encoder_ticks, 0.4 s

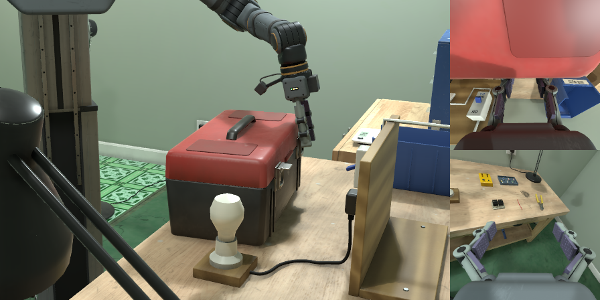R joints -4 14 104 32 -35 144, 608 -223 216, 89 23 -40, 35 -90 26, 106. L joints -8 57 99 44 -80 60, 437 490 151, 16 19 -97, -77 63 0, 41. Torso joints 850. Camera 1635 -215 541, -88 37 -30, 38 93 2
2003,2208,3233,2412,1652,3691,106,1956,2695,3180,2547,1142,2731,41,850

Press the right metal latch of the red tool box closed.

2003,2208,3231,2413,1653,3690,106,1965,2675,3165,2533,1142,2710,64,850
